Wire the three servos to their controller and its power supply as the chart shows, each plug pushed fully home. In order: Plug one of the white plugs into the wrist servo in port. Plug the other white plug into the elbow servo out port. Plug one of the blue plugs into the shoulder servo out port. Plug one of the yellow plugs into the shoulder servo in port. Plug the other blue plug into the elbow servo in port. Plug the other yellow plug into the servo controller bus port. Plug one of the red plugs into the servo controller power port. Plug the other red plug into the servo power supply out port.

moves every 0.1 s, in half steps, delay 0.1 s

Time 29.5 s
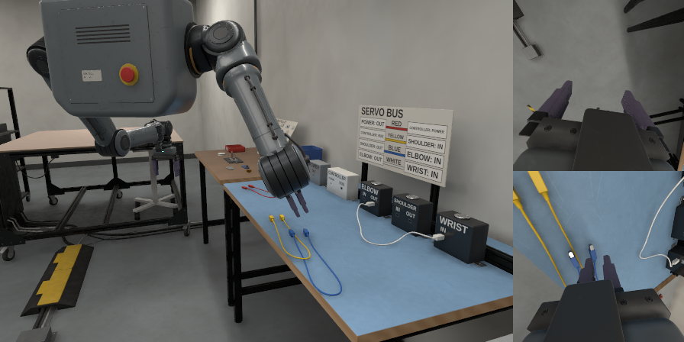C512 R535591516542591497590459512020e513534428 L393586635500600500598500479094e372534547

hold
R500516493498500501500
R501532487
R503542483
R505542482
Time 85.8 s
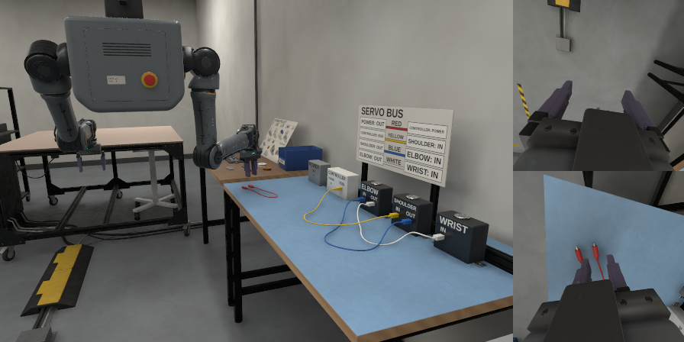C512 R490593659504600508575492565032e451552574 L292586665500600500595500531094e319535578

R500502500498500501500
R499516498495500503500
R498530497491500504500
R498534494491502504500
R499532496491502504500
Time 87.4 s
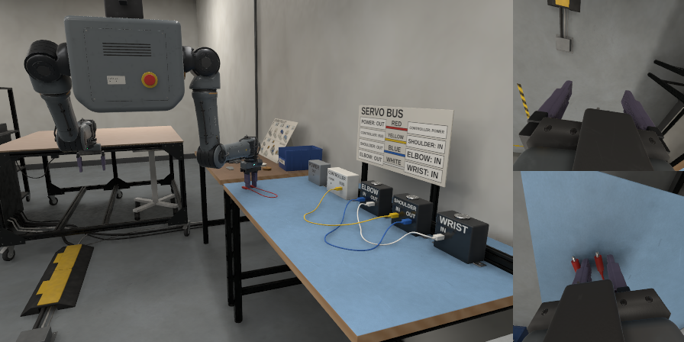C512 R490608658500600500576500565032e454552576 L292586665500600500595500531094e319535578

hold
hold
hold
hold
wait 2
R501472502505500497500
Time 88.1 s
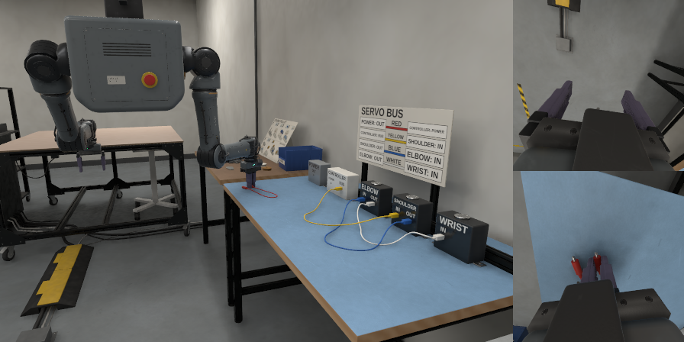C512 R490608658500600500576500565012e454552576 L292586665500600500595500531094e319535578

R504442502509502496500
R519428496512512496500
R538430488512526496500
R562456477508544497500
R580486469503558501500
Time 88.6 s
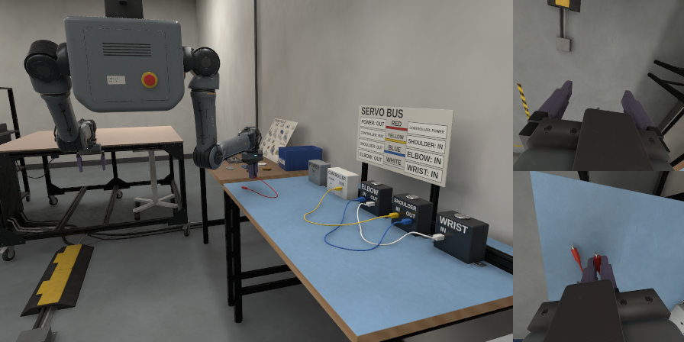C512 R494594657504600509582492557012e451552574 L292586665500600500595500531094e319535578

R588500466502564503500
R587502467502564503500
R585502465502564503500
R587502464501564502500
R587500464499564503500
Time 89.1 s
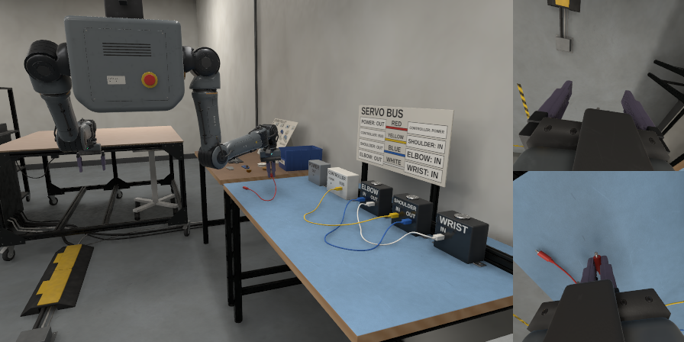C512 R517593648506599508600494501012e457552575 L292586665500600500595500531094e319535578

R587500464501564504500
R585500465501562504500
R584502464498562504500
R584500464496564505500
R583500465497564507500
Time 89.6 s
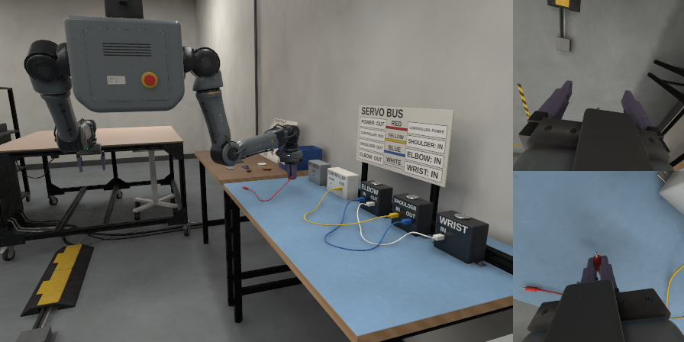C512 R541593638506600504582498443012e469550579 L292586665500600500595500531094e319535578

R584500466497562507500
R582502468499560506500
R578508475498550504500
R570518488498534504500
R554522501500516500500
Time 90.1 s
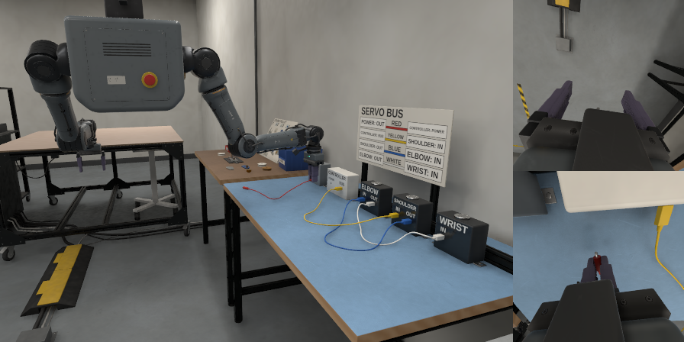C512 R564594630500600500538500407012e486543586 L292586665500600500595500531094e319535578

R537520508
R516514506499500498500
R504504502
R501500502
hold
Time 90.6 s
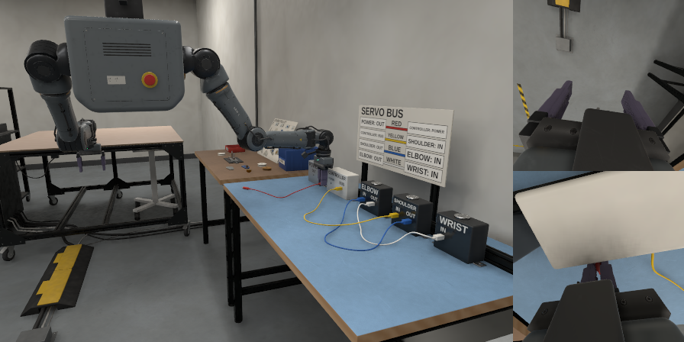C512 R573598631500600500530500405012e493538590 L292586665500600500595500531094e319535578

hold
R504500499
R511502498
R513500498
R513500501
R511500502
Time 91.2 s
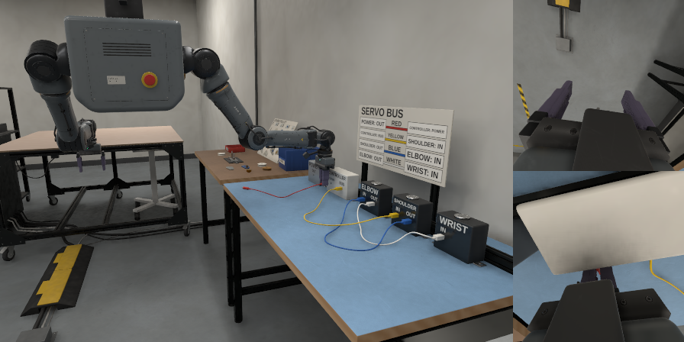C512 R575599630500600500531500405012e494537591 L292586665500600500595500531094e319535578

R511500502
R511500502
R509500503
R507498503
R508498502
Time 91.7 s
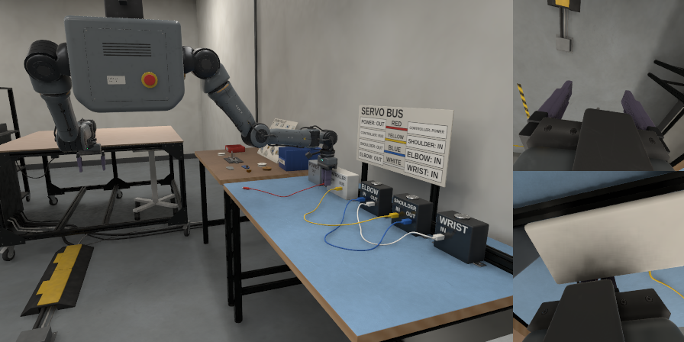C512 R578599631500600500531500405012e497534593 L292586665500600500595500531094e319535578

R514498503
R518498505
R522498507
R523498506
R519498506
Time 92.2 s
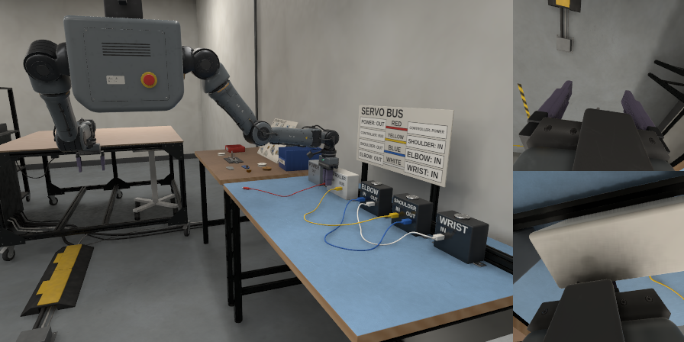C512 R579599632499600499531500405012e500532594 L292586665500600500595500531094e319535578

hold
hold
hold
R508498502
R504498499502500496515
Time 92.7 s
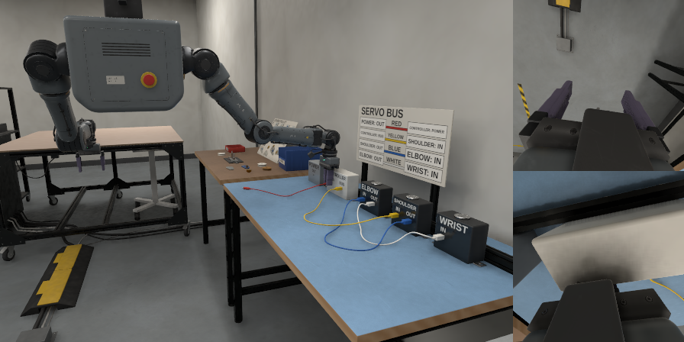C512 R580599632498600499531500405012e501531594 L292586665500600500595500531094e319535578

R503498501
hold
hold
hold
hold
